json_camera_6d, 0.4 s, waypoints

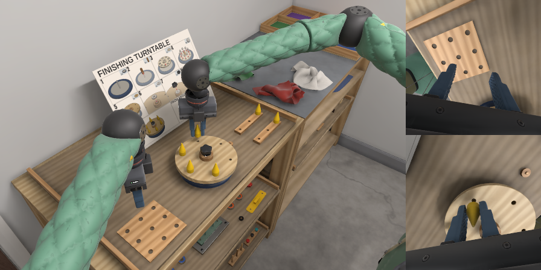R -17 -11 995, 0 74 67, 99 -8 9, 21. L -163 145 777, 0 75 66, -28 -64 72, 55. Camera 761, 0 -74 -67
{"right": {"position": [-0.017, -0.011, 0.995], "rotation": [-0.123, -0.665, 0.736, 0.992, -0.080, 0.094], "gripper": 0.021}, "left": {"position": [-0.163, 0.145, 0.777], "rotation": [-0.959, 0.185, -0.214, -0.283, -0.638, 0.716], "gripper": 0.055}}

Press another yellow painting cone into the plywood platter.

{"right": {"position": [-0.017, -0.003, 1.002], "rotation": [-0.123, -0.666, 0.736, 0.992, -0.080, 0.094], "gripper": 0.000}, "left": {"position": [-0.163, 0.145, 0.777], "rotation": [-0.959, 0.185, -0.213, -0.282, -0.638, 0.716], "gripper": 0.055}}
